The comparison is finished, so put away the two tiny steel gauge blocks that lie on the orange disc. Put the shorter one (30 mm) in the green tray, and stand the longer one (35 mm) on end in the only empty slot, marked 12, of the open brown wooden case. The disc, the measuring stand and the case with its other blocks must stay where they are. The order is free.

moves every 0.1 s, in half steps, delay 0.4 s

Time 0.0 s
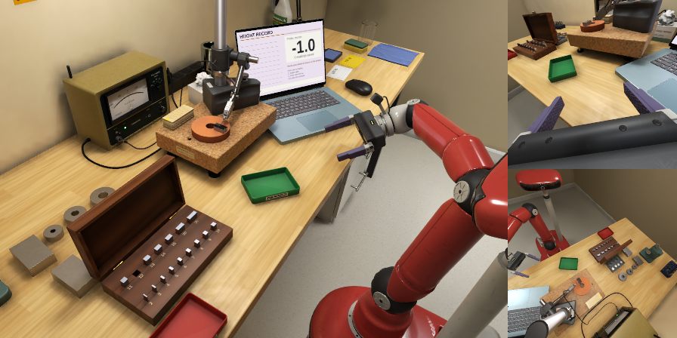C540 R560650458409539490485491599110e615620377

hold
R500494500
R500480500e500482500
R500464500e500464500
R500452500e500454500
R500448500e500456500
R500450500e500456500
R500458500e500456500
R500470500e499456501
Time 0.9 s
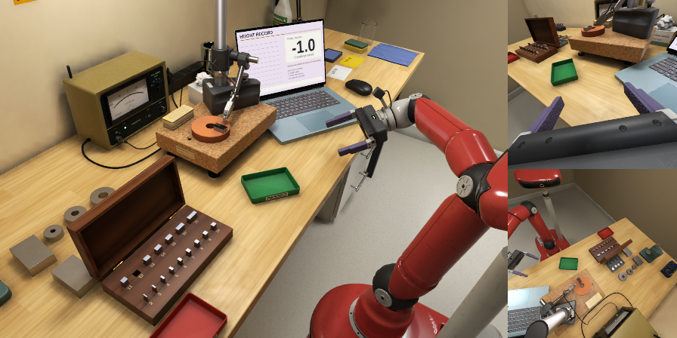C540 R560645457409539490485491598110e615616377

R500484500e499472501
Re500492500
hold
hold
hold
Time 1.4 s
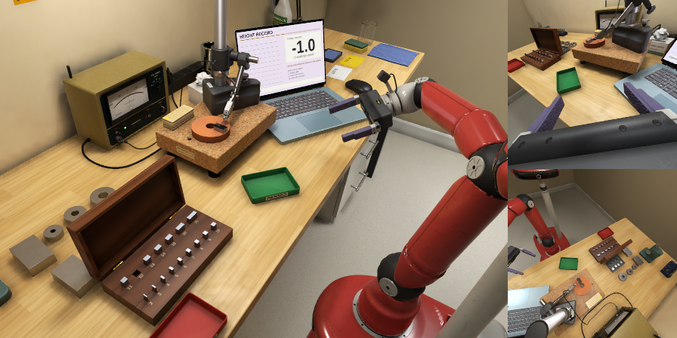C540 R560634457409539490485491598110e615604377

R479494493499506499500
R455488486497514497460
R427482474496524493460
R408478470494532492460
R400476464493536490460
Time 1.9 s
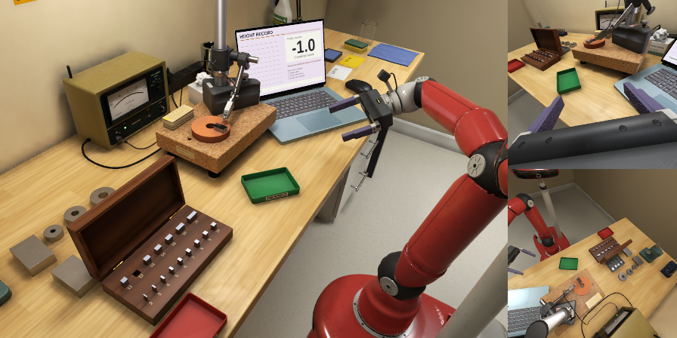C540 R560634457409539490486491599110e615603377

R397474464493536490460
R398474466494536492460
R398476466494536492471
R398476466494536492500e476500482
R400478467494534492500e472494500
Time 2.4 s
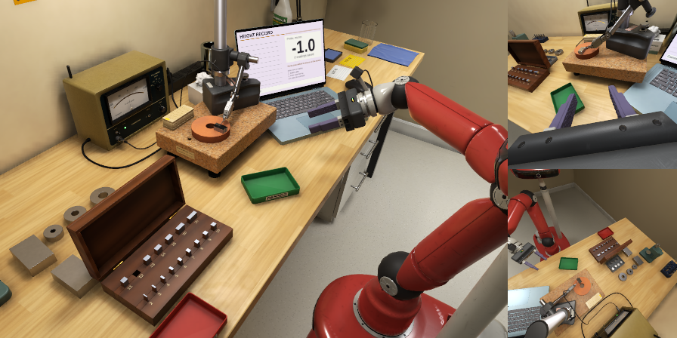C540 R538629450412546511510496599052e621606364

R401486480493530493500e459490515
R405500496494526494500
R422514513496520496500
R443520523499512499500
R466518523
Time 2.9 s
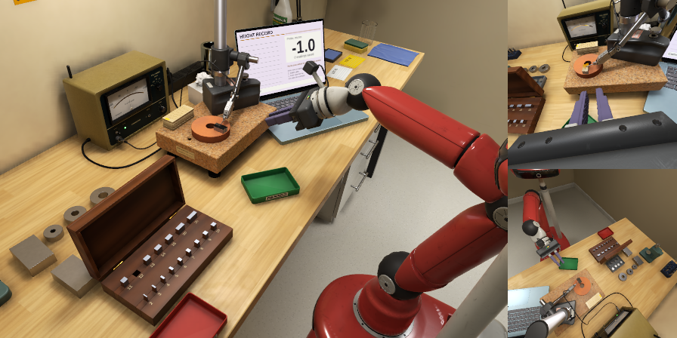C540 R512623441423554534540499592015e616607358

R480512514500502500500
R493506507
R499500504
hold
hold
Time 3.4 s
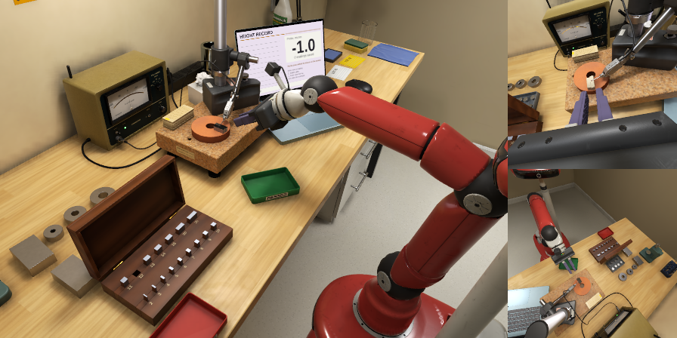C540 R495627444430557542551500586015e604604365

hold
hold
hold
R504498501
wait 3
R492518506499502501500
R483536511e482498504
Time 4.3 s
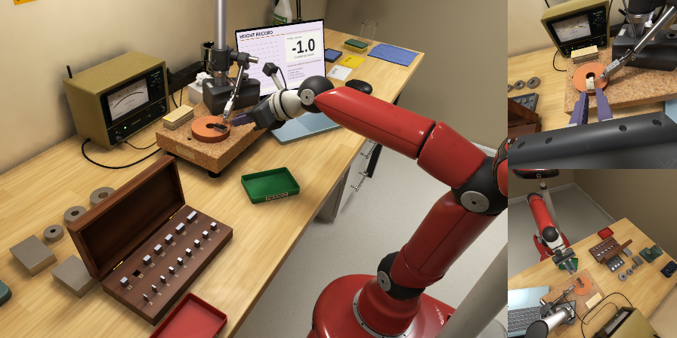C540 R495627445430557542551500586015e603604366

R479542513500502500500e476498504
R482530513e477500506
R483518511e482500510
R486506511e484500510
R487500510e487498510
R490500510e489498508
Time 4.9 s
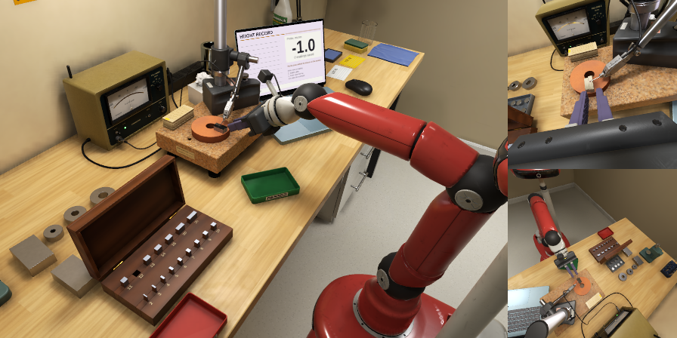C540 R492633446430557543552500585015e601604367

Re494500506
hold
R501498499
R500498500500502500485
R501498501
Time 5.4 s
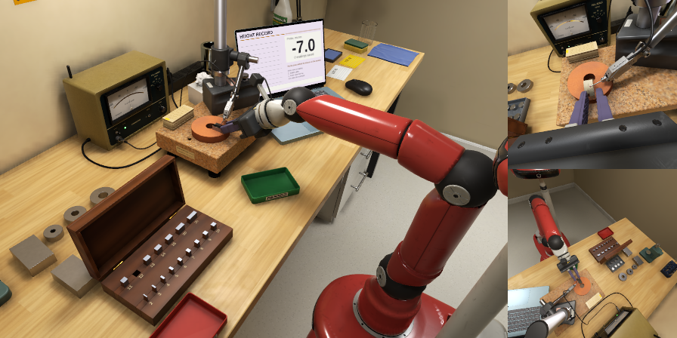C540 R487636449430557543552500585015e596603370

R503498500499500501500
hold
hold
hold
R499498496
